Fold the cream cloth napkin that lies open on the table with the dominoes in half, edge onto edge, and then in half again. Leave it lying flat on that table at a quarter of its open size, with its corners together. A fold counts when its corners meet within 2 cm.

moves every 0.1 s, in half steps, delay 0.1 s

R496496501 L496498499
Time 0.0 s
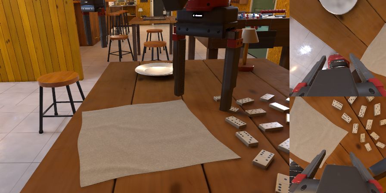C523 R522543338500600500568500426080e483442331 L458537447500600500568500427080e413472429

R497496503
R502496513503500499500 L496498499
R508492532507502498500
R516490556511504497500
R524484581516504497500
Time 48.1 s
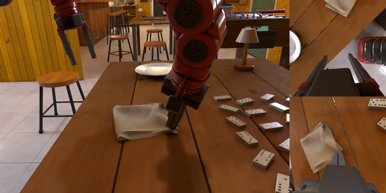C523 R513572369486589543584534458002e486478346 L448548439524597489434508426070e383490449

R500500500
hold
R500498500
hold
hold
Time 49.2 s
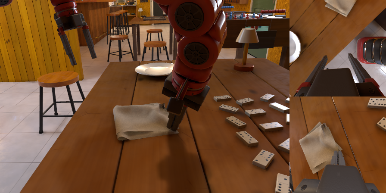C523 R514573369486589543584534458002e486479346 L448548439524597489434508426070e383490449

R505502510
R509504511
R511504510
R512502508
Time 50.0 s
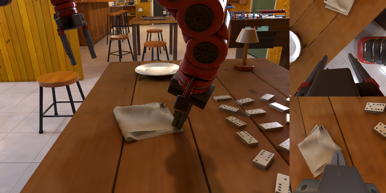C523 R517573372486589543584533458002e486483345 L448548439524597489434508426070e383490449

hold
L516500489501492496460
L538504474500482494460
L567508455500470487460
L589512441497460482500e546514441
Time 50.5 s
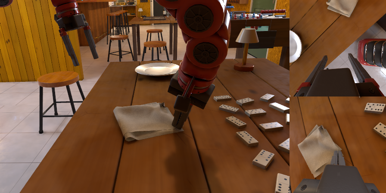C523 R517573372486589543584533458002e486483345 L452549437526596490438509422070e384490448

L605514431497454478500e553520427
L614514428495450475500
L615516426493450475500
L615516424492450472464
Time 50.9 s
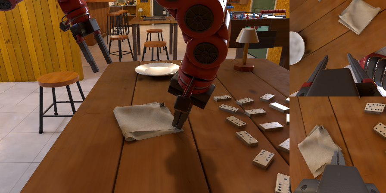C523 R517573372486589543584533458002e486483345 L468551427537593496459512409057e393493438

L615520424492452472500
L615520426491452470500
L615524426489454469500
L612528427487454470500
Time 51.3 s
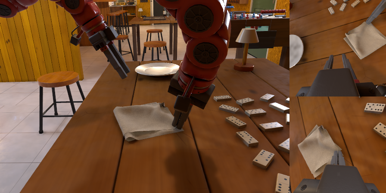C523 R517573372486589543584533458002e486483345 L487555416549587502486511402028e402497423

L608538428487456470500
L603540430487458470500e559502366
L578546441489468475500
L550542455494480481500
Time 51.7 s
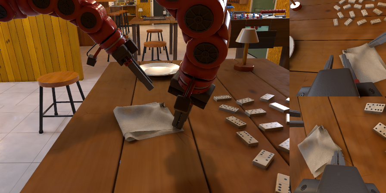C523 R517573372486589543584533458002e486483346 L504561406560580509511503401028e412499403

L526528471497490489500
L509516484
hold
hold
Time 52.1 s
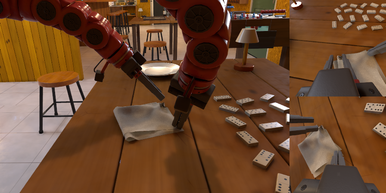C523 R517573372486589543584534458002e486483345 L509567402564576511517500401028e418497392

hold
hold
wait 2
L500494500
hold
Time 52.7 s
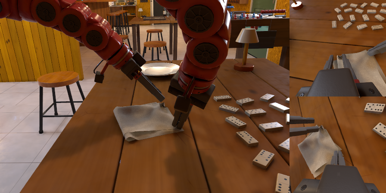C523 R517573372486589543584533458002e486483345 L509567402564576511517500401028e418497392

hold
L497496501
hold
hold
hold
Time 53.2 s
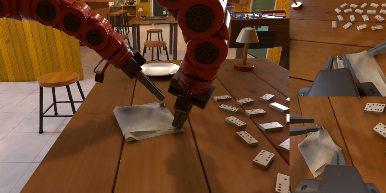C523 R517573372486589543584533458002e486483345 L509566402564576511517500401028e418497392

L499510502500500500494
L501520503
L503526503499500497500
L502524501
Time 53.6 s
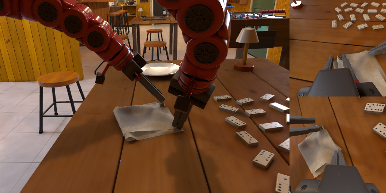C523 R517573372486589543584533458002e486483346 L510568402564576511517500401023e420496391

L500520500
L500514500
L500506500
L497506501
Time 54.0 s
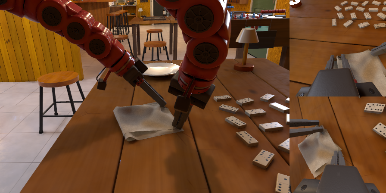C523 R517573372486589543584533458002e486483346 L511572402565575511517500401022e423494390

hold
hold
hold
L496496499500500500488
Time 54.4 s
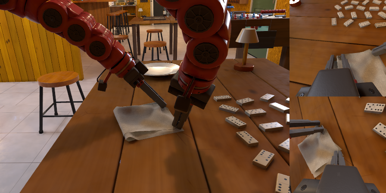C523 R517573372486589543584533458002e486483345 L511573402565575511517500401022e424494391

hold
hold
hold
L496498501500500500490
hold
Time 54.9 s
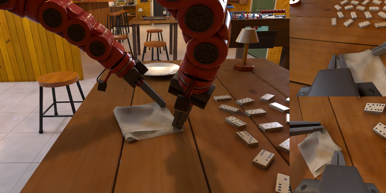C523 R517573372486589543584533458002e486483346 L511573402565575511517500402010e424494391

hold
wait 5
R494494498 L496492501
R494484500 L496484501
R492472499 L493474502
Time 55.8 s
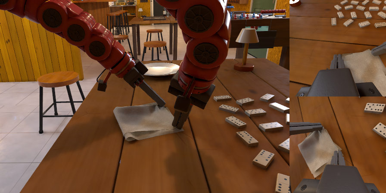C523 R517573372486589543584534458002e486483346 L511573402565575511517500401002e424494391

R491460501 L492462504e499466485
R489454501 L489458503e497462482
R492450506 L484458505
R491458514 L477466513
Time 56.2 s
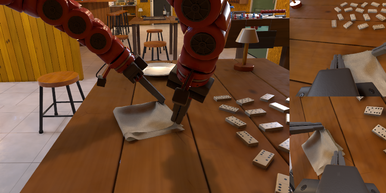C523 R516569372487589543584533458002e486476348 L511568402565575511517499401001e424490389

R491468522 L472472520
R494476525 L474480523
R494486523 L479484520
L484492516
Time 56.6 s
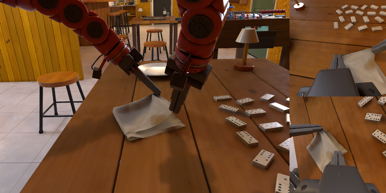C523 R515564375486589543584534458002e486470351 L507564404565575511517499401001e419488388

L491494508
R497498501
hold
hold
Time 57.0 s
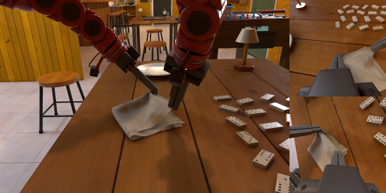C523 R515563377486589543584534458002e486469352 L506564406565575511517499401001e417489389

hold
R496500499 L497502501
R496504499 L498510499
R499510497 L503520499
R501514496 L505528497
R506520494 L506532496
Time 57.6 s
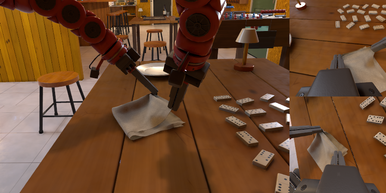C523 R515564377486589543584534458002e486470352 L506565406565575511517500402001e418490389

R508524494 L505528497
R509526497 L503520499
R505526497 L500514500
R501524498 L498506499
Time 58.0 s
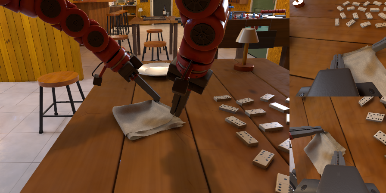C523 R516568376485589543584534458002e487476350 L507570405565575511517500402002e422491389

R501516498
hold
hold
hold
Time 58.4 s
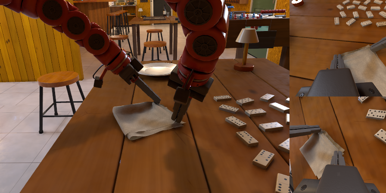C523 R517572376486589543584534458002e486480349 L508571405565575511517500402001e422491390

hold
L497496501500500500512
hold
R498498499
L496496499
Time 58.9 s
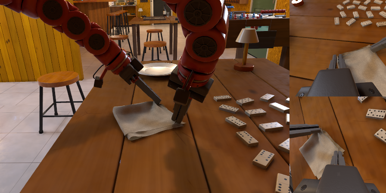C523 R517572375486589543584534458002e486481349 L508571405565575511517500402013e423491390

hold
R496498499
R497498497
R499498497
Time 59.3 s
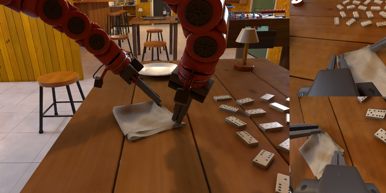C523 R517572376486589543584534458002e486481349 L508571405565575511517500402013e423491390

R499498497500500500514
hold
hold
hold
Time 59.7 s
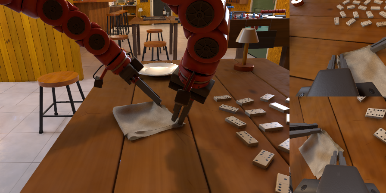C523 R517572375486589543584534458013e486482348 L508571405565575511517500402013e423491390

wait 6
L494496500
hold
hold
hold
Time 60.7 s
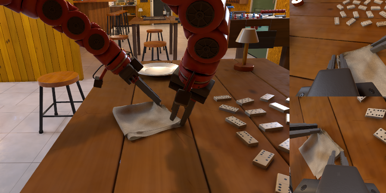C523 R518572375486589543584534458016e486482348 L507571405565576511517500402013e422491390

hold
R504496495 L496490501
R509496492 L496484501
R517494487503500499500 L495474503
R522488484503500497500 L494466506
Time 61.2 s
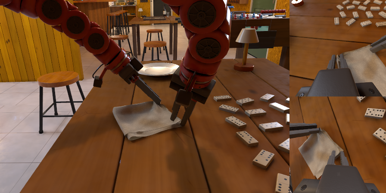C523 R518572375485589543584534458016e486483347 L507571405565575511517499401013e422491389

R524474485506500496500 L482456509501502503500
R521458486 L474450515
R514460490503502497500 L470454513501504503500
R503470497 L475466511501504503500
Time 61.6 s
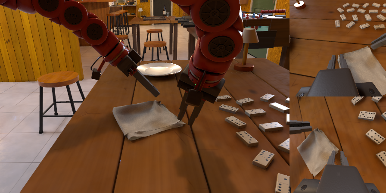C523 R522570372487589544585533459016e488484342 L506565406564576511517500401013e418490389

R498482499 L479478506501504503500
R496486501 L479488506501504504500
R496488499499500497500 L481488506501502504500
R496486499 L481488506501502504500
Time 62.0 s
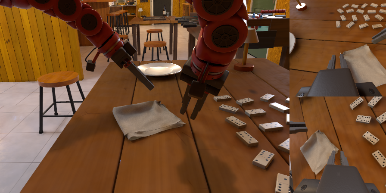C523 R523566372488588545585533458016e487482342 L503561408563577510514501401013e414489390

R496486501 L481488506501502504500
R494486498 L486484512501502503500e503480499
R494488500498500499500 L486484512501504503500e514462490
R496488501 L483486507501504503500e519448481
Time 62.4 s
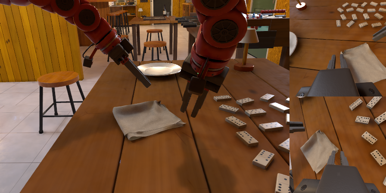C523 R523564371489589544585532458016e486482343 L500559409562578509513501401013e412488391

R496488499 L476494509501502504500e528438484
R496488499 L471504518e537426497
R494488500499500497500 L472502514500500506500e549412516
R496488501499500497540 L475490498502504507540e555398531
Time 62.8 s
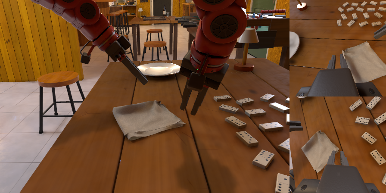C523 R523563371489589544585532458016e485481344 L498558411561579509512502401013e415479389

R494484500499500497540 L468478494503510509540e550390554
R494476500497500497540 L457468497503516511540e539386586
R492470499497500497532 L450468505502516513537e528400602
R491468501495500496500 L460476506e521430585
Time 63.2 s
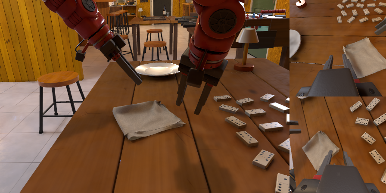C523 R523561371490590543585530458043e483481345 L493557411558581508509503400038e421464395

hold
hold
R496494501500500500500
R496496501 L494500506499500502500
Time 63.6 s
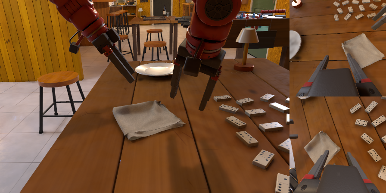C523 R522558371491591541586528457060e481480346 L489554411555583505503504400060e423456404

hold
hold
hold
hold
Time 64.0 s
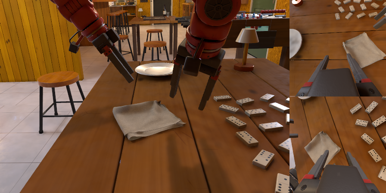C523 R522558371491591542586528457060e481480346 L488555412554584505504504400060e423455406

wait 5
L499498497
hold
hold
hold
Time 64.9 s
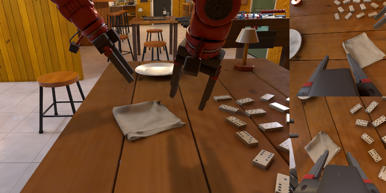C523 R522558371491591542586528457060e481480346 L489555412554584505503504400060e424455405

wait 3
R497488497 L500490506
R497480495 L503484511
R499470489 L508474520
R501462485 L511466525
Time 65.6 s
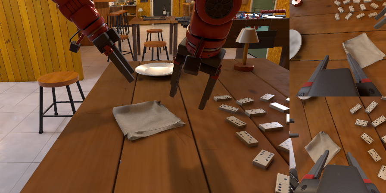C523 R522557371491591542586528457060e481479346 L489554413554584505503504400060e424455406

R503458484 L514462528
R503460484e503486490 L512464527e500482519
R502466488e502492492 L510470522e497488516
Le493500508
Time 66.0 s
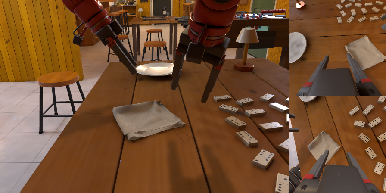C523 R523551369491591542586528457060e481475344 L491549416555583505503504400060e426450410

hold
hold
hold
hold
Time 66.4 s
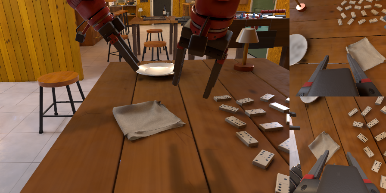C523 R523549368491591541586528457060e481475344 L492548417555583504502503400060e424451411

hold
hold
hold
hold
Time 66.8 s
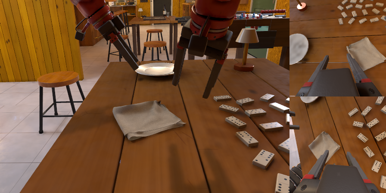C523 R523549368491591542586528457060e481475344 L492547418554584505503503400060e424450410

hold
hold
hold
hold
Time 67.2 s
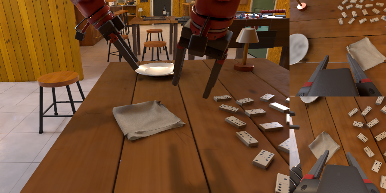C523 R523549368491591542586528457060e481475344 L492547418554584505503504400060e424450410

hold
L496496501
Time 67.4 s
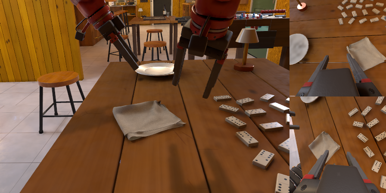C523 R523549368491591542586528457060e481475344 L492547418554584505503504400060e424450410

done
